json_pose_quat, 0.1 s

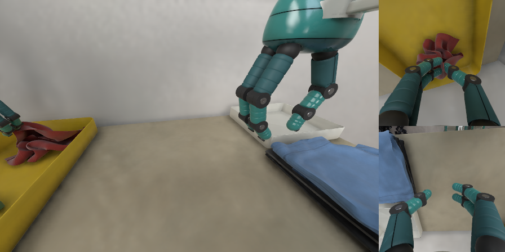R 336 -173 199, 0 -1 -100, -1 100 -1, 40, tips 0 -29 146, 12 28 147, -12 28 146. L 595 390 112, 30 5 -95, 33 93 16, 0, tips 0 10 147, 12 -7 148, -12 -6 147. Base. Head -11 29. Camera 197 -18 285, 86 -17 -48, -20 -98 0
{"right": {"position": [0.336, -0.173, 0.199], "rotation": [0.002, 0.004, -1.000, 0.006], "gripper": 0.040, "thumb": [0.000, -0.029, 0.146], "index": [0.012, 0.028, 0.147], "middle": [-0.012, 0.028, 0.146]}, "left": {"position": [0.595, 0.390, 0.112], "rotation": [0.147, 0.178, 0.972, 0.055], "gripper": 0.000, "thumb": [0.000, 0.010, 0.147], "index": [0.012, -0.007, 0.148], "middle": [-0.012, -0.006, 0.147]}, "base": [0.000, 0.000, 0.000], "head": [-0.201, 0.499]}

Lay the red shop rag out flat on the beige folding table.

{"left": {"position": [0.595, 0.390, 0.117], "rotation": [0.147, 0.182, 0.971, 0.056], "thumb": [0.000, -0.023, 0.126], "index": [0.012, 0.021, 0.132], "middle": [-0.012, 0.018, 0.134]}, "head": [-0.200, 0.501]}
